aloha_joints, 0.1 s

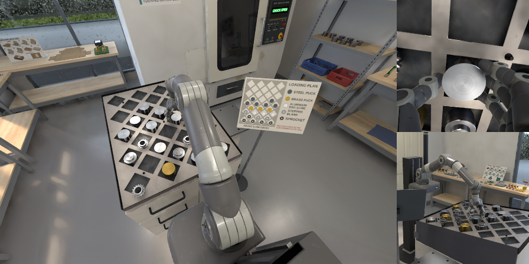R joints 8 54 0 64 -16 64 -76, 792 -99 82, 13 0 -99, 64 76 8, 68, tips 0 -45 176, 30 35 178, 0 47 179, -30 35 177. Torso joints 828. Base. Head -27 48. Camera 12 120 798, 60 -31 -74, -45 -89 0
[0.146, 0.949, 0.006, 1.116, -0.281, 1.114, -1.324, 0.45, 0.000, -0.045, 0.176, 0.030, 0.035, 0.178, 0.000, 0.047, 0.179, -0.030, 0.035, 0.177, 0.828, 0.000, 0.000, 0.000, -0.472, 0.834]

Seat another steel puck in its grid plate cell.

[0.143, 0.950, 0.003, 1.118, -0.284, 1.114, -1.321, 0.36, 0.000, -0.046, 0.176, 0.030, 0.034, 0.178, 0.000, 0.046, 0.179, -0.030, 0.034, 0.177, 0.828, 0.000, 0.000, 0.000, -0.471, 0.833]
